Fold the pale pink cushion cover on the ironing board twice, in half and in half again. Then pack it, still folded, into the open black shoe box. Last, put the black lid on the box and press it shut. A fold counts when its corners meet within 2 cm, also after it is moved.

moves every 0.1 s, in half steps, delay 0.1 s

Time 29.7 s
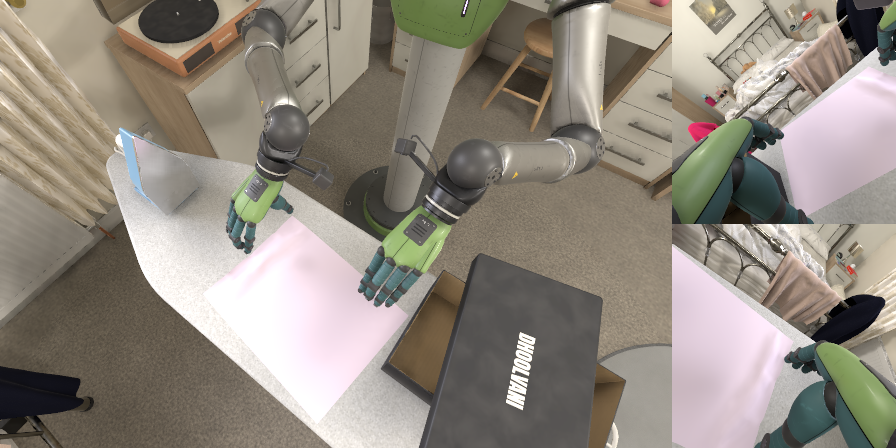C562 R465654335499600500431499427096t515488623i521606624m504606625r488607621l472605602e463619434 L523643308486598485567521571096t516512623i521395624m504394625r487393622l472396602e615634366

R499524478 L457562428512500489500
L463554436510500490500
R498500501 L470544448509500491500
L475536459508498493500
L487522475
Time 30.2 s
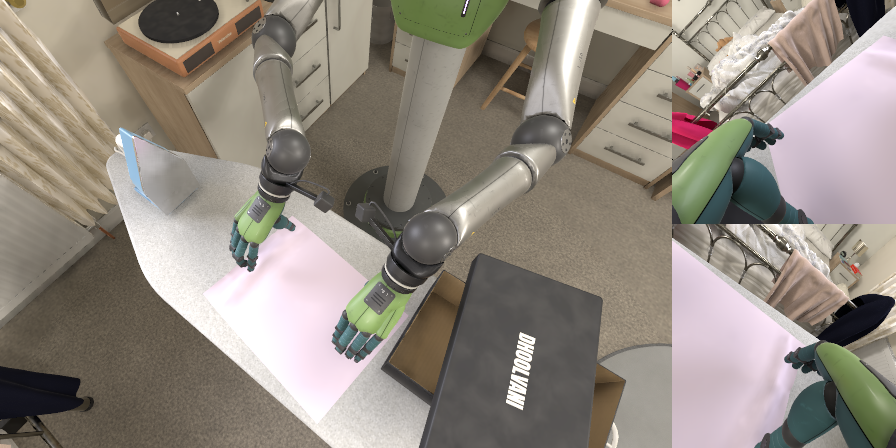C562 R466661328500600500431500427096t515488623i521606624m504606625r488607621l472605602e467619431 L512660289499600499569501572096t516512623i521395624m504394625r487393622l472396602e592623363

L498508492
L502504499498500501500
L502502499
hold
hold
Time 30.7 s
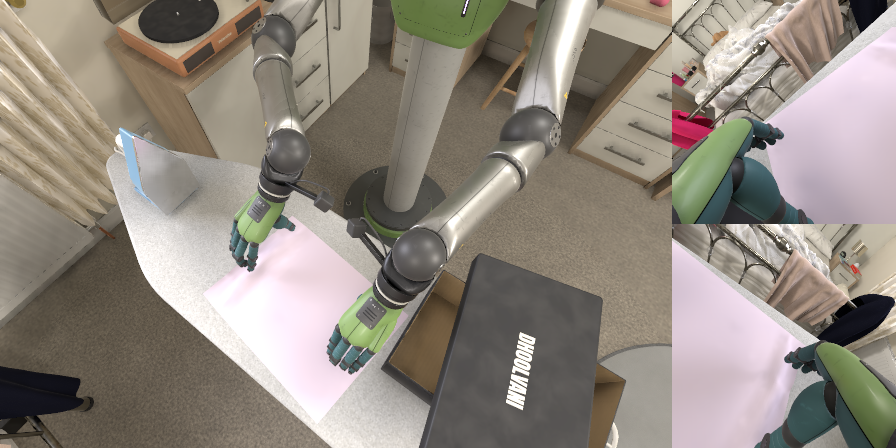C562 R466661328500600500431500427096t515488623i521606624m504606625r488607621l472605602e467620431 L510663287500600501569499573096t516512623i521395624m504394625r487393622l472396602e587620363

hold
R500520500 L500520500
R498538501e503508501 L500538500
R500544500 L500544500
R499534498 L499536498
